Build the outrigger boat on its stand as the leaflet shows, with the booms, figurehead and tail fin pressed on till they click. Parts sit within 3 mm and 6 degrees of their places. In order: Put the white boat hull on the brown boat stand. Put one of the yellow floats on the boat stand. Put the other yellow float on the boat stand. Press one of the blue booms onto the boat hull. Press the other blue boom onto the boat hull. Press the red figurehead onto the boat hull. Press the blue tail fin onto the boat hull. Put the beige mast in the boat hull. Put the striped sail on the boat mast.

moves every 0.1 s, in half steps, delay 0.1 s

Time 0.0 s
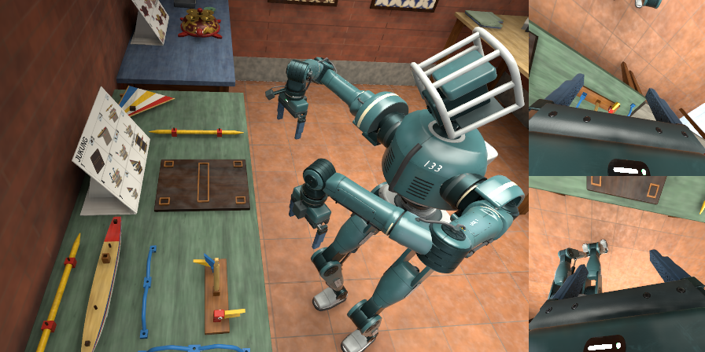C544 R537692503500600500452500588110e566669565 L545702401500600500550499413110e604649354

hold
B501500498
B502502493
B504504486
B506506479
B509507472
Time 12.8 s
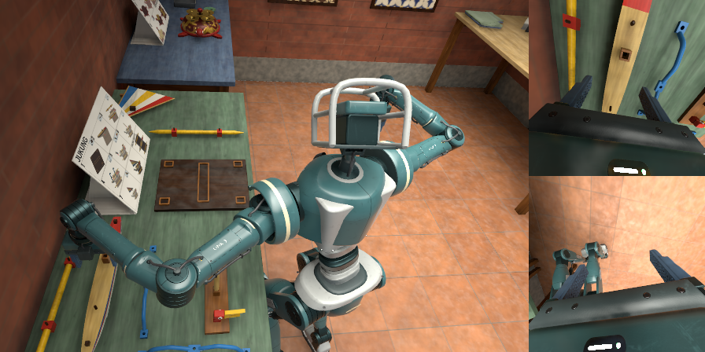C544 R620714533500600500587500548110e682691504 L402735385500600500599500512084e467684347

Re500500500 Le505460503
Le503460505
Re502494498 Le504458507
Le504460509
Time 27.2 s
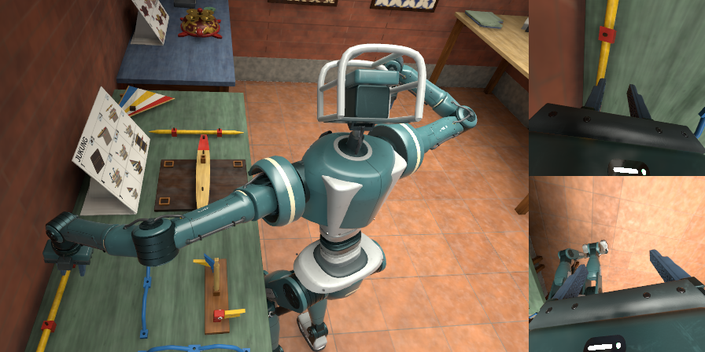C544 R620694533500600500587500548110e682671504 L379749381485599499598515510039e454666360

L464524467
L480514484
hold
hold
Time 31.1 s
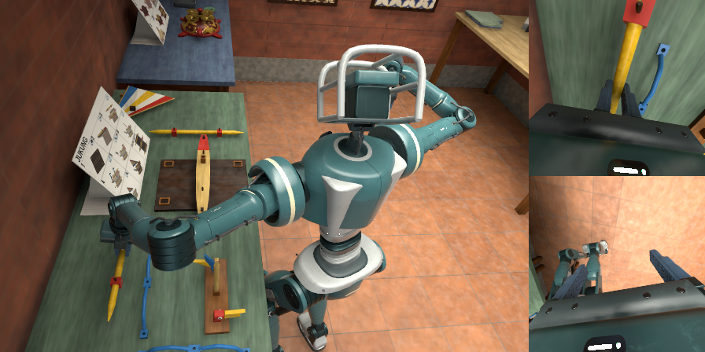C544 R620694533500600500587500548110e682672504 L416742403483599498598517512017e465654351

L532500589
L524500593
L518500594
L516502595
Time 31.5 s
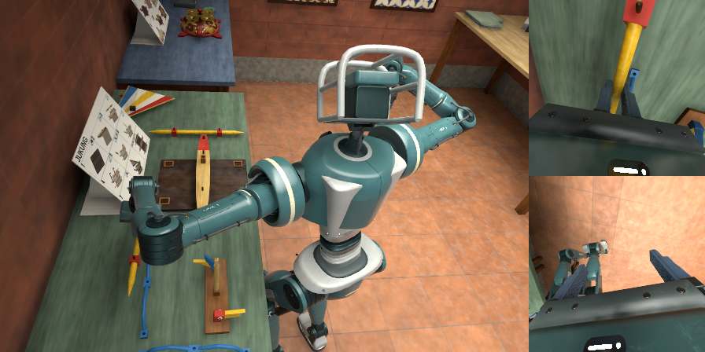C544 R620694533500600500587500548110e682672504 L423742425483599498598517512017e456662359

L510502596
L507502597
L507502597
L507502597500500502500
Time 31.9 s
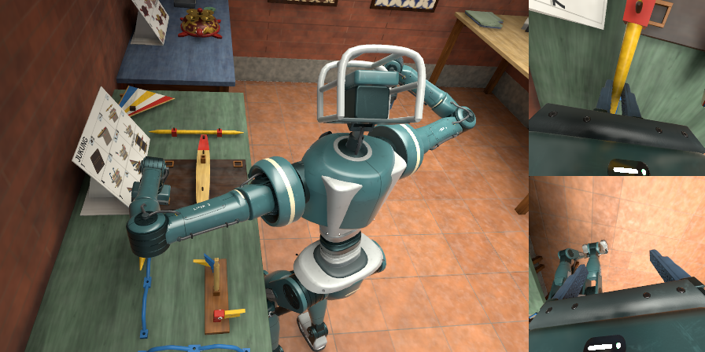C544 R620694533500600500587500548110e682672504 L425743442484599498598517512017e447675373

L505502597e471550584
L505504597
L502504596
L502510596
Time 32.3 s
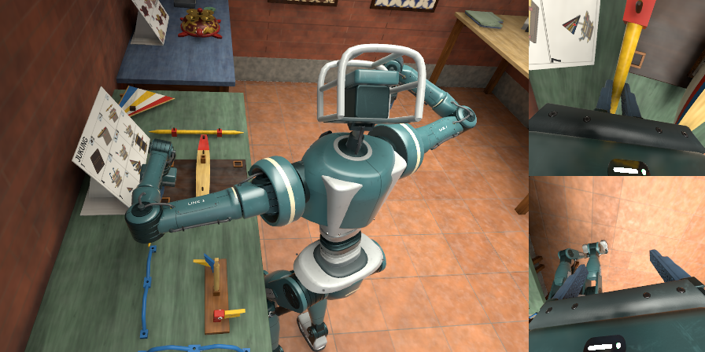C544 R620694533500600500587500548110e682671504 L426744463483599498598517512017e442685391

L502514594
L501522592
L501532588
L499540582
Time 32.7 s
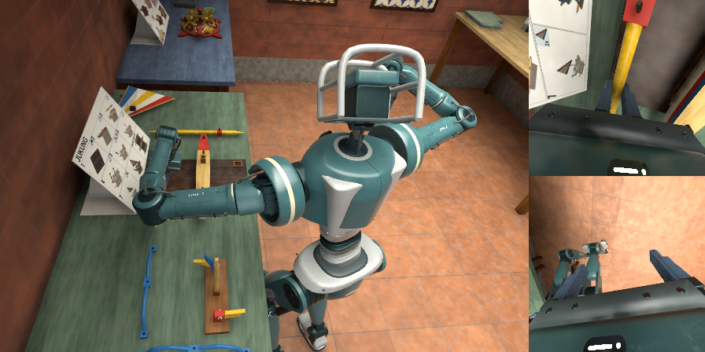C544 R620694533500600500587500548110e682671504 L426747482483599497598517512017e442692411

L498542558
L499538533
L499524513
hold
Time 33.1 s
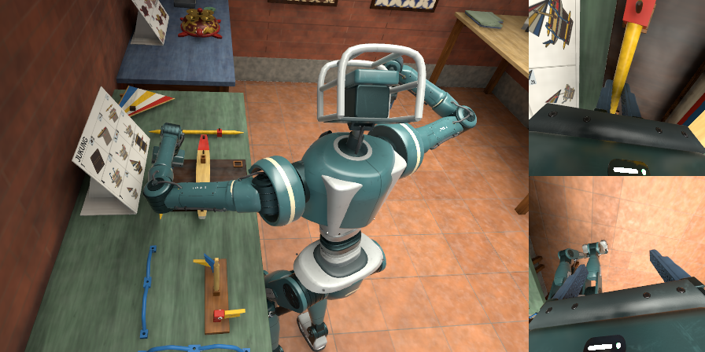C544 R620694533500600500587500548110e682671504 L426755493483598498598517512017e444696419

hold
hold
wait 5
L500502498
L500504498502498500500
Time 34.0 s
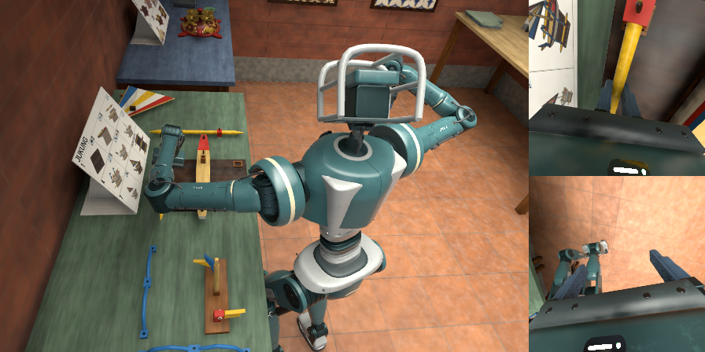C544 R620694533500600500587500548110e682671504 L426756493483598498598517512017e444696419

L502506500
L502506500500500502500
hold
hold
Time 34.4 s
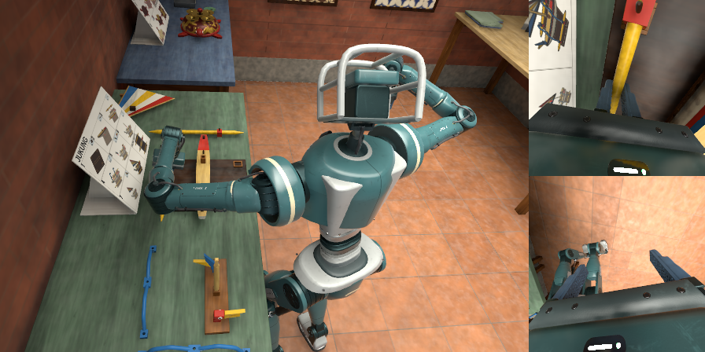C544 R620694533500600500587500548110e682671504 L426757493482598498598518512017e444697419

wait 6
L498502500
L498504500
L500508500
L500510500
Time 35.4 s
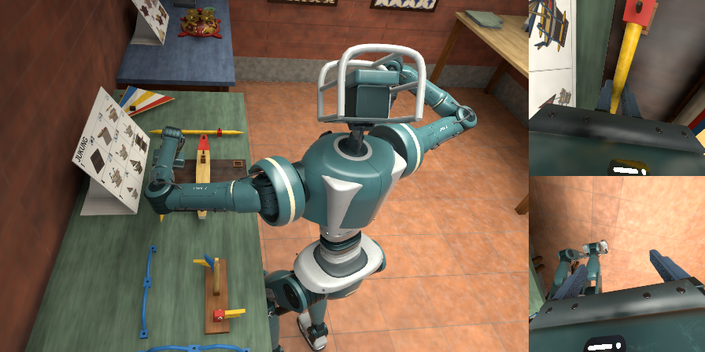C544 R620694533500600500587500548110e682671504 L426758493482598498598518513017e445697419

L500512500
L500512502
hold
hold
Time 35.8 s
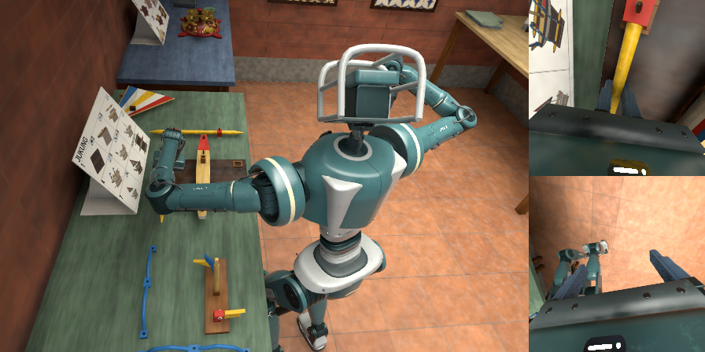C544 R620694533500600500587500548110e682671504 L426760493482598498598518513017e445698419

L500504500
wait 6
L500504500502500500519
L500502500
hold
hold
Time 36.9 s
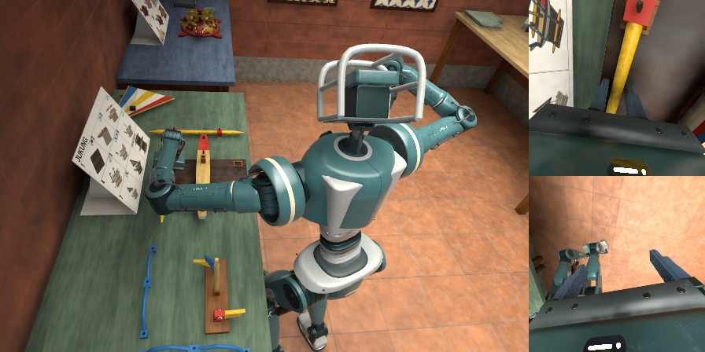C544 R620694533500600500587500548110e682671504 L426760493482598499598518513036e445698419

hold
hold
L502478498498500500500
L503454497498500500503
L507426496499500496500
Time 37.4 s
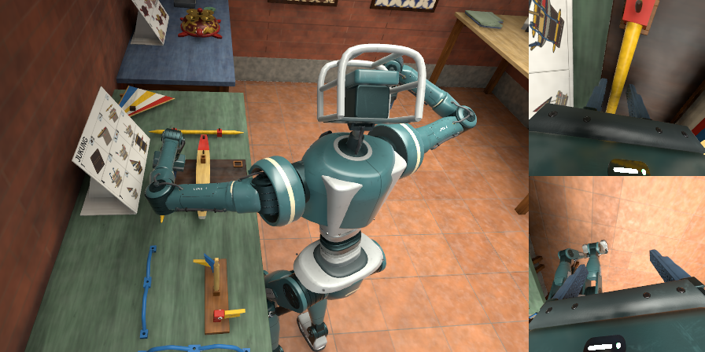C544 R620694533500600500587500548110e682671504 L426757493482598498598518512036e444696419

L513414493500500492503
L523410485499500488500
L538416476501500484500
L552426464500500482500
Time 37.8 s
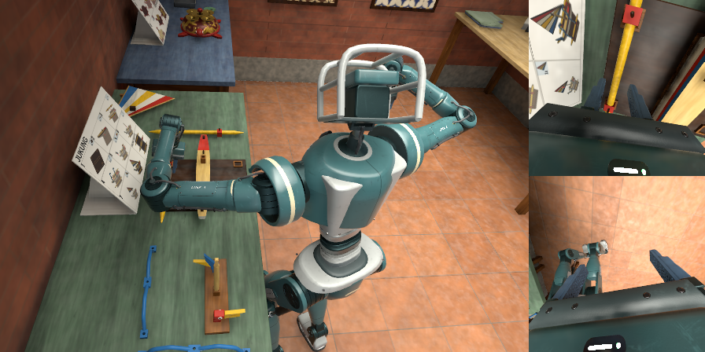C544 R620694533500600500587500548110e682671504 L430739491488599499599512512040e442690415

L559436459501500484500
L550452465501500485500
L535468474500500490505
L520486488
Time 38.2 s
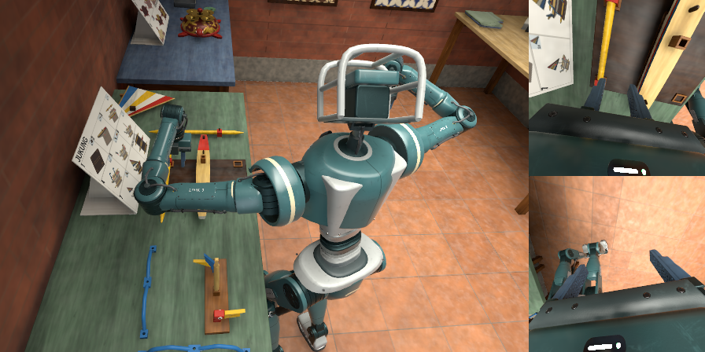C544 R620694533500600500587500548110e682671504 L441727483500600500599500512045e441687409

L507496496500500498497
hold
hold
hold
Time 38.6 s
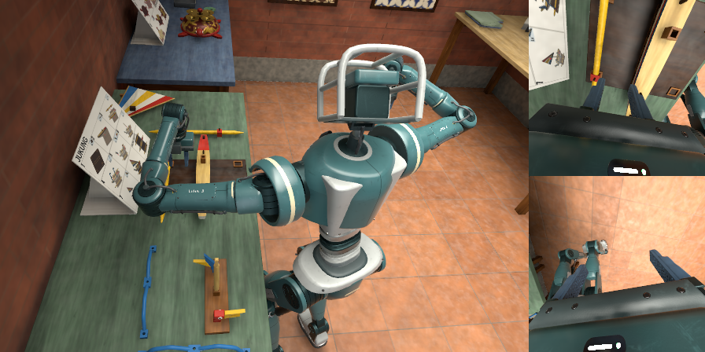C544 R620694533500600500587500548110e682671504 L442726482500600500599500512042e441687408

hold
B501499503
B505495511
B511490523
B518485536
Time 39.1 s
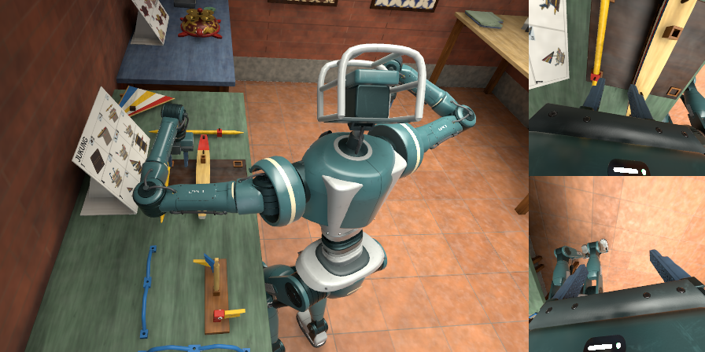C544 R618694535500600500586500550110e680671510 L442726481500600500599500514042e442687407

B523481547
B528478557
B532475566
B536472572
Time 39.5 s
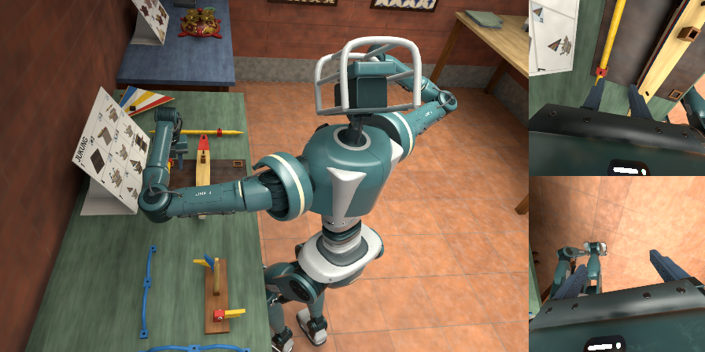C544 R603694554500600500578500562110e667671540 L436726474500600500596500529042e448687400

B538470577
B539470579
B539470580
B538471577
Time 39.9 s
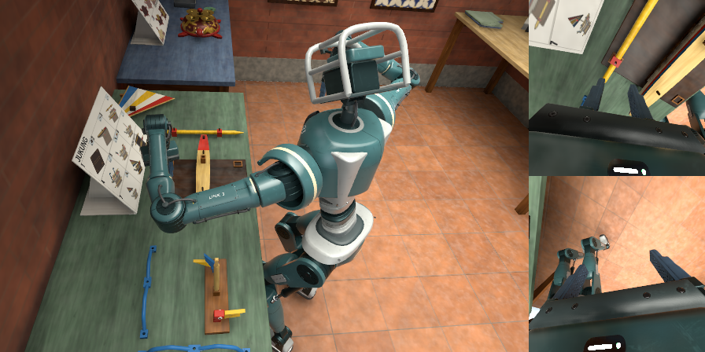C544 R575695577500600500562500578110e640671579 L430726463500600500587500549042e459687393

B536471574
B533474568
B530477561
B525480551
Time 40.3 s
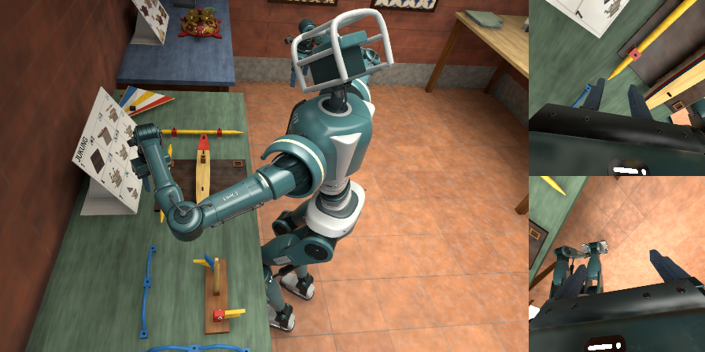C544 R541695594500600500543500590110e609671607 L427726449500600500573500568042e469687388

B519484540
B513488528
B507494516
hold
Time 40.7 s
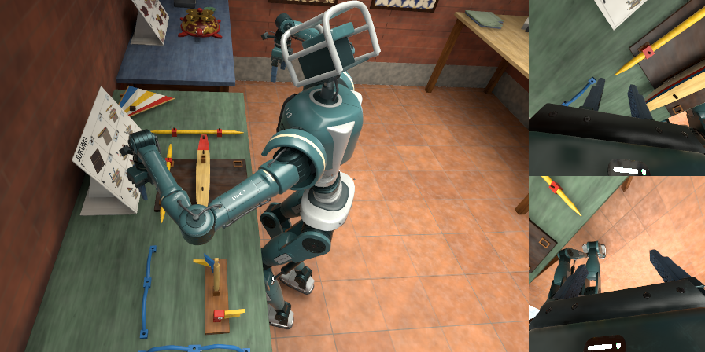C544 R528694599500600500535500594110e593671617 L427726444501600500567500574042e474687387

hold
hold
hold
hold
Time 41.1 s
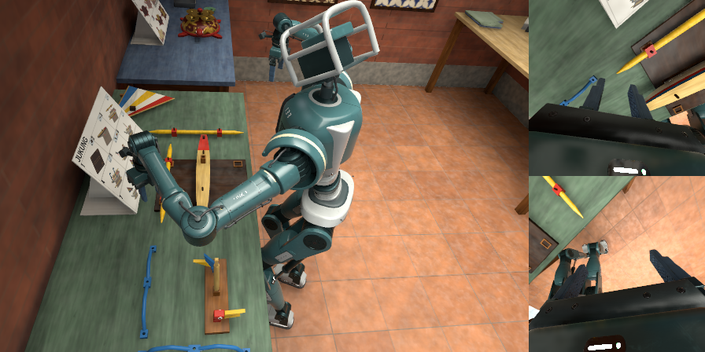C544 R528694598500600500534500594110e594671617 L427726444501600500567500574042e474687387

hold
hold
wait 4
R485504495500498500496e477518507
R467510491500496500500e455524512 Le502496498
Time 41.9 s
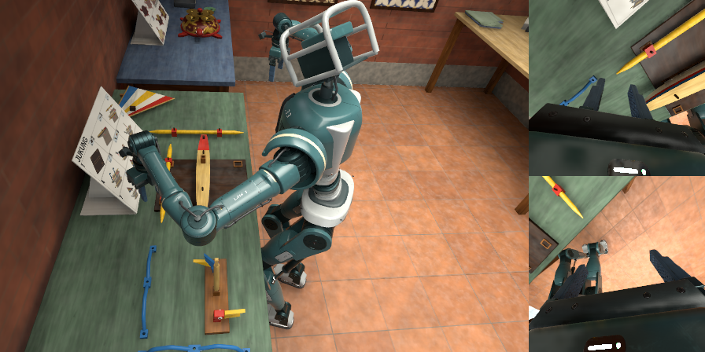C544 R527694598500600500534500594109e592672618 L427726444501600500567500574042e474686387

R450514484500492500494e437522513 Le498498500
R430520478500488500500
R414528473500486500493e404524508
R406538471500486500500e406510502
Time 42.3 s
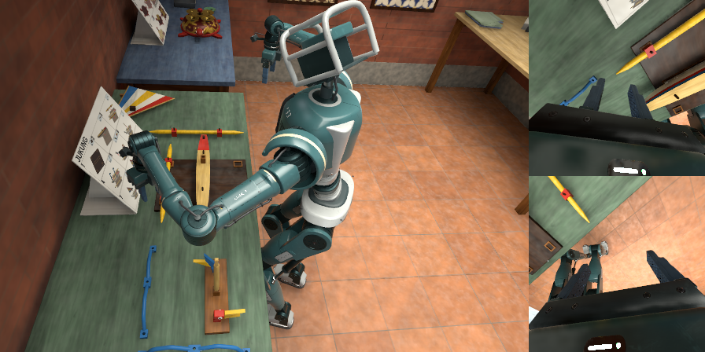C544 R513699594501600499527501596093e575678620 L427726444500600500567500574042e474686387

R406540471500486502493e418496497
R408542471500486502500e423492494
R410544472500486502493e426492489
R410546470500484502500 Le500504502
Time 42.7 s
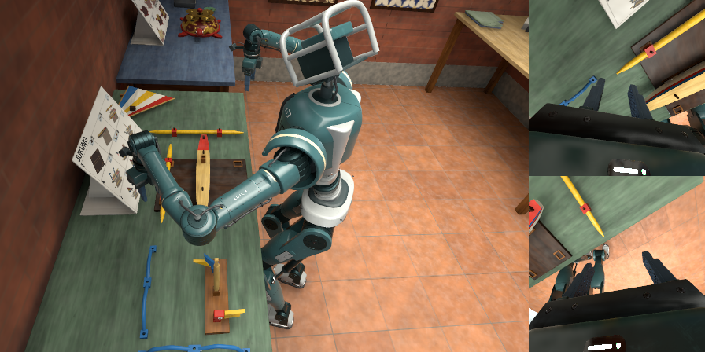C544 R493708588501600500517500599079e558677619 L427726444501600500567500574042e474686387

R410550470498484502493
R412554472498484500500
R413552474500486500493e424516469
R412552472500488502500
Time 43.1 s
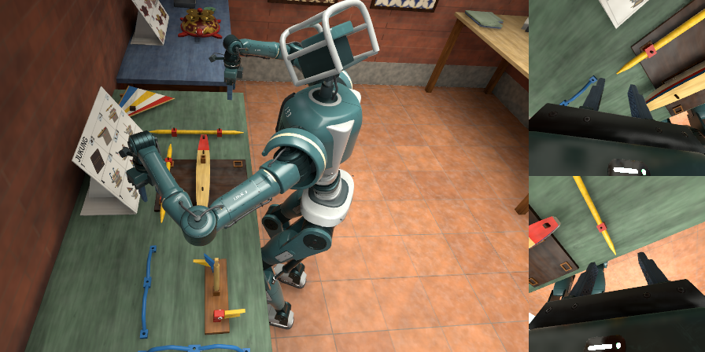C544 R477717583501600499507500600067e541681613 L427726444501600500567500574042e474687387

R412550472500488502494
R414552471498488502500
R416556471498490502494
R420562472500490502500
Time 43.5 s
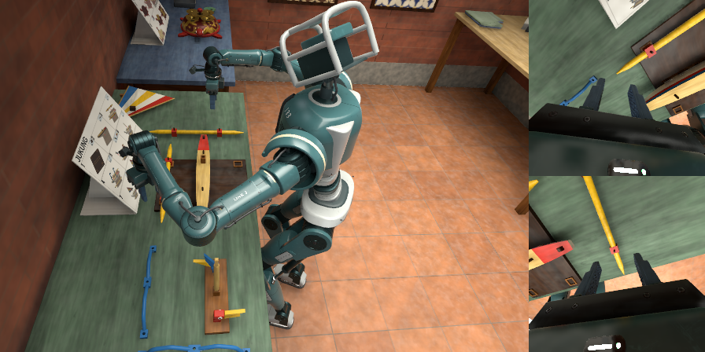C544 R459727577501600500498500600054e526684604 L427726444500600500567500574042e474687387

R431572476500488502492
R452586486498490502500
R472588494498494502500
R487574499
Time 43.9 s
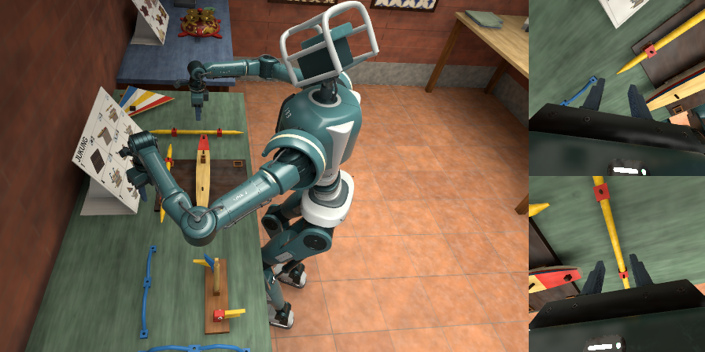C544 R446745572501600500490500600044e518690595 L427726444501600500567500574042e474687387

R496550499
R498524500
R500508500500500500503
hold
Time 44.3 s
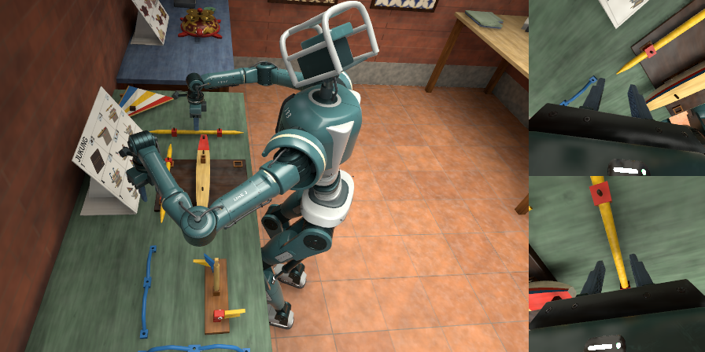C544 R445752572500600500490500600046e517693594 L427726444501600500567500574042e474687387

R500498500500500500496
hold
hold
hold
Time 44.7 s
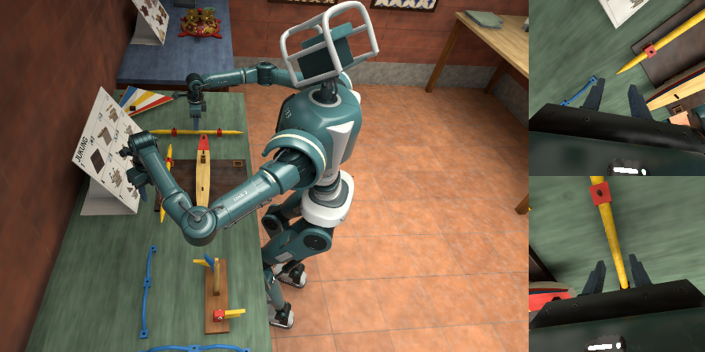C544 R445752572500600500490500600042e517693594 L427726444501600500567500574042e474687387

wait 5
R502512500500500500503
R502526500500498500496
R502540502
R502546502500500500494
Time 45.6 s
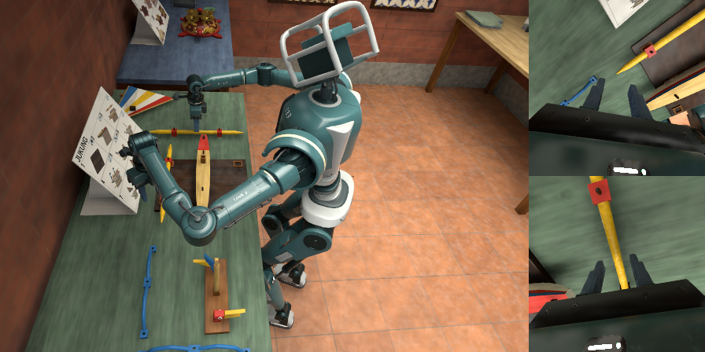C544 R445755572500600500489500599038e517695593 L427726444501600500567500574042e474687387

R502542500
R500530498
R500516500
hold
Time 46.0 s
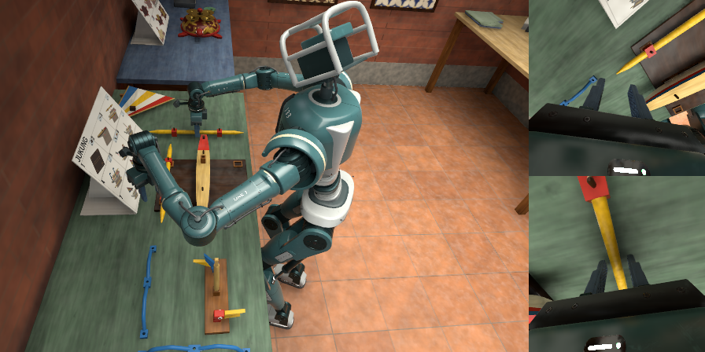C544 R446763572500600500490501599036e517698592 L427726444501600500567500574042e474687387

hold
hold
R500500500500500500464
hold
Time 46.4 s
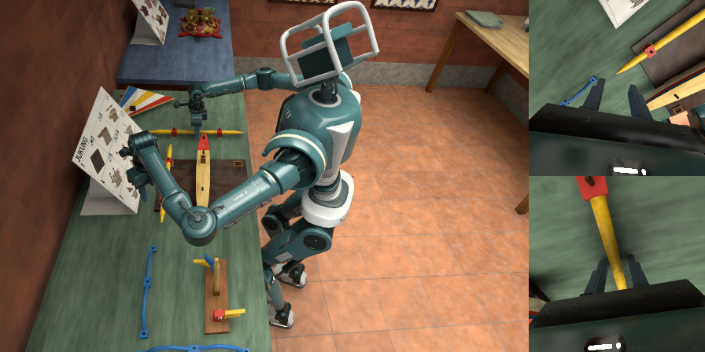C544 R446763572500600500490500599033e518698592 L427726444501600500567500574042e474687387

hold
hold
hold
hold
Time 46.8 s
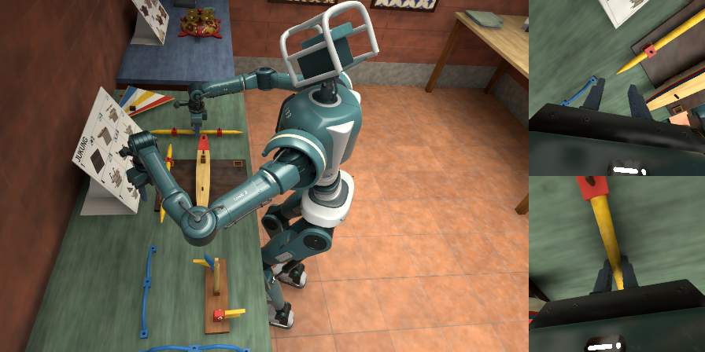C544 R446763572500600500490500599017e518698592 L427726444501600500567500574042e474687387

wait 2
R500478498500502500500
R502456498500506500500
R507444494500516500500
R512448491500524500500
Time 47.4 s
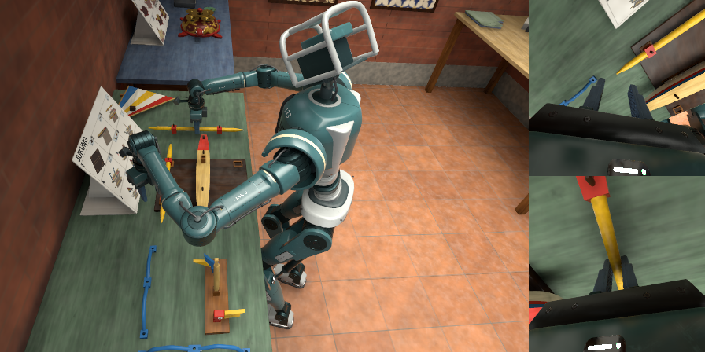C544 R446756572500600500495500600017e518695594 L427726444501600500567500574042e474687387

R518460488500532500500
R527472484500536500500
R535482482500538500500
R539486479500538500500
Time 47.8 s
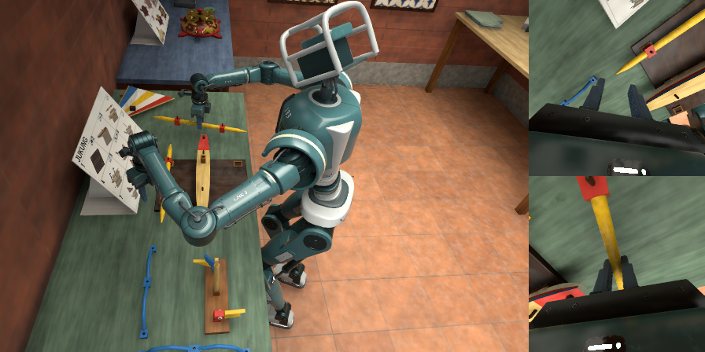C544 R452749569499600500520500598017e521693598 L427726444501600500567500574042e474687387

R540490475500538498500
R541492471500536498500
R544496466500536498500
R546496459500538500500
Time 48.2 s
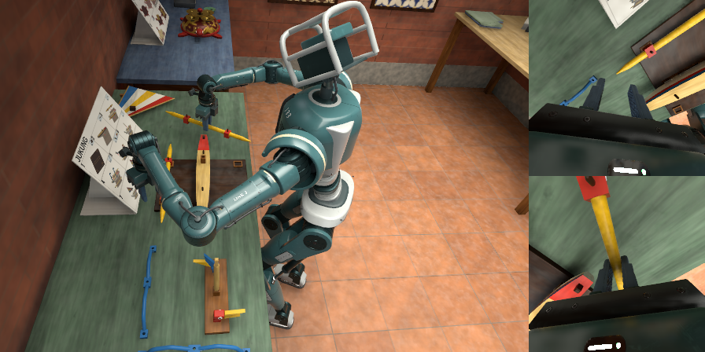C544 R460747563500600500546500589017e525694601 L427726444501600500567500574042e474687387

R550496448498538500500
R552496440498538500500
R556496437500538498500
R555500433500538498500e499524488
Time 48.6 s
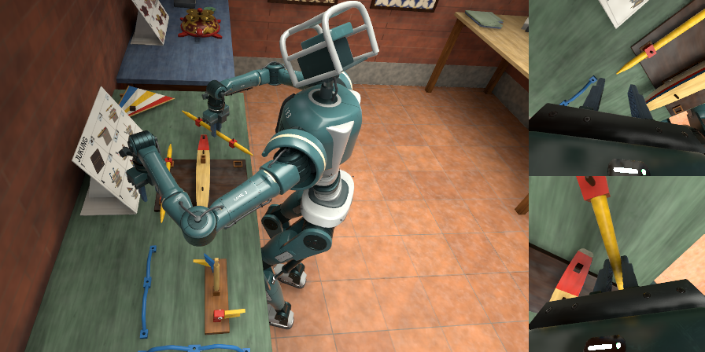C544 R471746551500600500568500573017e527697601 L427726444501600500567500574042e474687387

R552500429500538500500
R551500425500538500500
R551502422500536500500
R549504416500536498500
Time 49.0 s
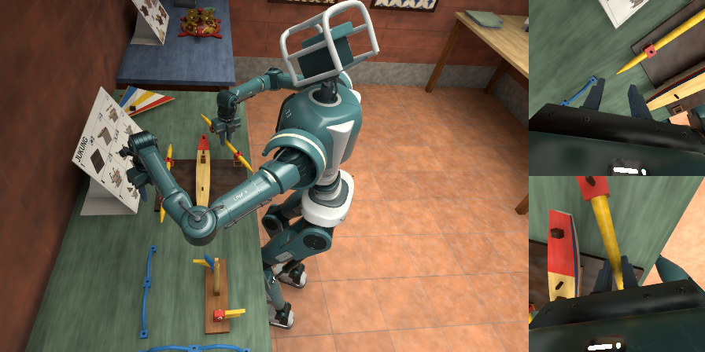C544 R482747536499600500585500552017e525702597 L427726444501600500567500574042e474687387

R547502414500536500500e465510461
R545504413498536500500e460502457
R540504412498536500500e455494450
R537508408500534498500
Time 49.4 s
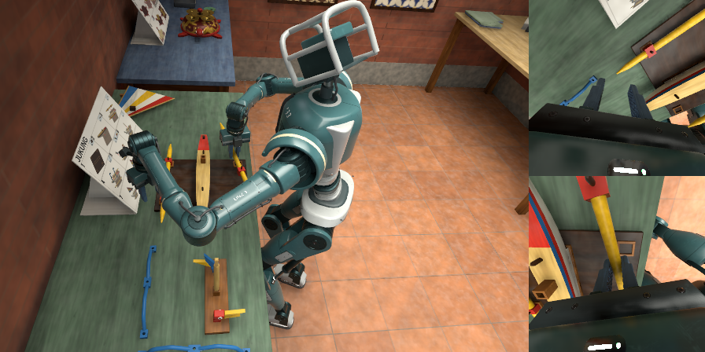C544 R491748517499600500596501528017e517704587 L427726444501600500567500574042e474687387

R532516409500530500500
R527526416498524500500
R516532441498514500500
R507536468
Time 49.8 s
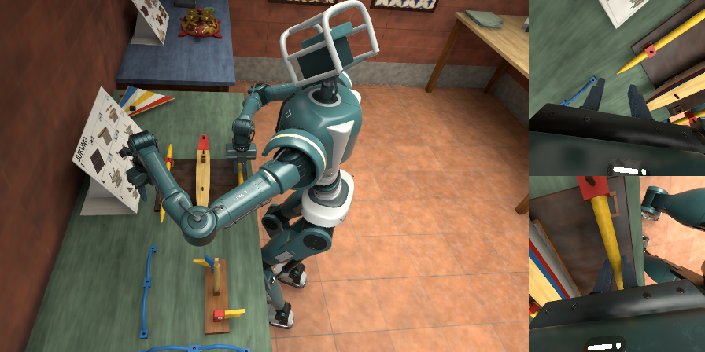C544 R497753500500600500599500511017e511709574 L427726444501600500567500574042e474687387

R500524490
hold
hold
R500500500
hold
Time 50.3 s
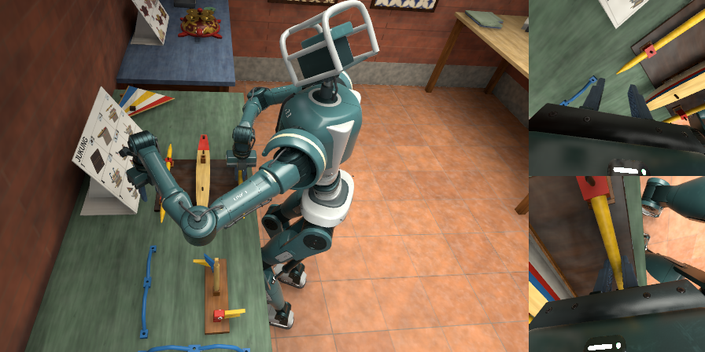C544 R497756499500600500599500511017e511710573 L427726444501600500567500574042e474687387

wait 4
R500502500
R500504500500502500500
R498506500
R498506500
R498506498
